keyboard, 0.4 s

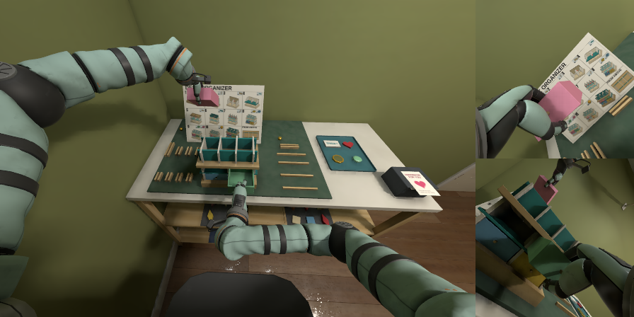R 12 514 316, 14 72 68, 18 -69 70, 9, tips 13 28 103, 18 50 104, 3 51 103. L -145 291 573, 0 100 9, -4 9 -100, 10, tips 13 -27 104, 18 -49 104, 4 -50 103. Base. Camera 1414, 0 73 68, 100 0 0

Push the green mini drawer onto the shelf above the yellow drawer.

R> d1 w10 x9 L> x10
